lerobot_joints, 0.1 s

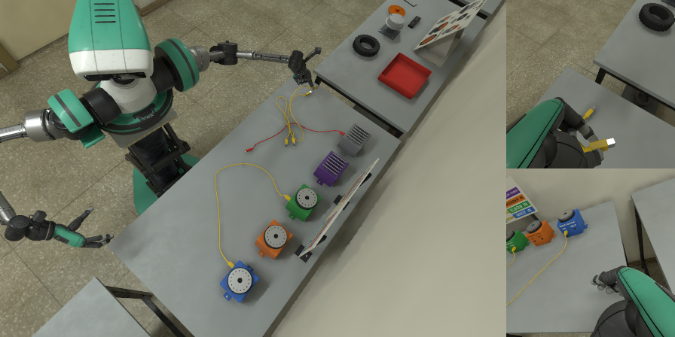R joints 94 119 -95 120 135 -57 12, 327 -352 191, -14 81 -57, 96 -4 -29, 96, tips 15 -12 123, 21 106 124, 4 106 125, -13 107 122, -28 104 102. L joints -18 60 49 93 36 -93 136, 344 732 149, 65 23 -72, 71 -53 47, 2, tips 16 -34 124, 16 -56 126, 7 -45 63, -10 -42 56, -22 -42 51. Torso joints 259. Base. Camera 811 -189 1207, -27 34 -90, 66 74 9
{"right_j1.pos": 94.1, "right_j2.pos": 119.1, "right_j3.pos": -95.2, "right_j4.pos": 119.9, "right_j5.pos": 134.6, "right_j6.pos": -57.2, "right_j7.pos": 12.3, "right_grip.pos": 100, "right_thumb_x.pos": 15.0, "right_thumb_y.pos": -12.0, "right_thumb_z.pos": 123.1, "right_index_x.pos": 21.1, "right_index_y.pos": 105.7, "right_index_z.pos": 124.2, "right_middle_x.pos": 4.0, "right_middle_y.pos": 106.2, "right_middle_z.pos": 125.3, "right_ring_x.pos": -12.5, "right_ring_y.pos": 106.7, "right_ring_z.pos": 121.6, "right_little_x.pos": -28.1, "right_little_y.pos": 104.4, "right_little_z.pos": 102.2, "left_j1.pos": -18.4, "left_j2.pos": 59.6, "left_j3.pos": 49.0, "left_j4.pos": 93.0, "left_j5.pos": 36.2, "left_j6.pos": -92.6, "left_j7.pos": 136.5, "left_grip.pos": 2, "left_thumb_x.pos": 15.8, "left_thumb_y.pos": -33.8, "left_thumb_z.pos": 124.4, "left_index_x.pos": 16.2, "left_index_y.pos": -55.7, "left_index_z.pos": 125.9, "left_middle_x.pos": 6.8, "left_middle_y.pos": -45.2, "left_middle_z.pos": 63.0, "left_ring_x.pos": -9.8, "left_ring_y.pos": -42.3, "left_ring_z.pos": 56.3, "left_little_x.pos": -21.9, "left_little_y.pos": -41.7, "left_little_z.pos": 51.4, "t1.pos": 258.8, "forward.pos": 0.0, "left.pos": 0.0, "turn_left.pos": 0.0}

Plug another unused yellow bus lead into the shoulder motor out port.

{"right_j1.pos": 94.1, "right_j2.pos": 119.1, "right_j3.pos": -95.1, "right_j4.pos": 119.9, "right_j5.pos": 134.6, "right_j6.pos": -57.2, "right_j7.pos": 12.3, "right_grip.pos": 100, "right_thumb_x.pos": 14.9, "right_thumb_y.pos": -11.9, "right_thumb_z.pos": 123.1, "right_index_x.pos": 21.1, "right_index_y.pos": 105.6, "right_index_z.pos": 124.2, "right_middle_x.pos": 3.9, "right_middle_y.pos": 106.2, "right_middle_z.pos": 125.3, "right_ring_x.pos": -12.6, "right_ring_y.pos": 106.7, "right_ring_z.pos": 121.6, "right_little_x.pos": -28.2, "right_little_y.pos": 104.3, "right_little_z.pos": 102.2, "left_j1.pos": -17.0, "left_j2.pos": 56.9, "left_j3.pos": 56.8, "left_j4.pos": 98.4, "left_j5.pos": 43.5, "left_j6.pos": -96.9, "left_j7.pos": 130.8, "left_grip.pos": 0, "left_thumb_x.pos": 17.8, "left_thumb_y.pos": -49.8, "left_thumb_z.pos": 119.4, "left_index_x.pos": 18.2, "left_index_y.pos": -39.7, "left_index_z.pos": 119.9, "left_middle_x.pos": 6.7, "left_middle_y.pos": -44.7, "left_middle_z.pos": 63.1, "left_ring_x.pos": -10.8, "left_ring_y.pos": -43.3, "left_ring_z.pos": 56.3, "left_little_x.pos": -21.3, "left_little_y.pos": -40.9, "left_little_z.pos": 52.0, "t1.pos": 258.4, "forward.pos": 0.1, "left.pos": 0.0, "turn_left.pos": 0.0}
